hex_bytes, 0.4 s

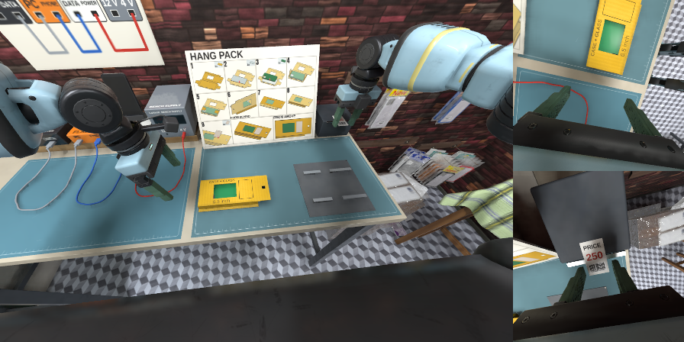R 302 361 498, 0 100 0, 99 0 12, 48. L -218 354 254, 21 98 2, 11 0 -99, 97. Base. Head -6 52. Camera 445, 0 79 62, 100 0 0

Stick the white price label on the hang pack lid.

7FE8018058008008009668008008008008008001D5800800800800800
